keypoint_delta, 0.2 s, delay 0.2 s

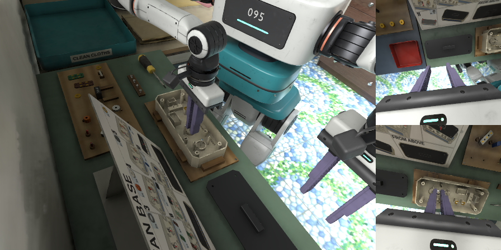R 58 502 448, -1 100 1, -50 -1 86, 12. L 273 394 193, 0 100 0, -48 0 88, 50. Base. Camera 583, 7 74 67, 100 -9 0

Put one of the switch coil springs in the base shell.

R529503492496500508509500488 L500500500500499500500499500
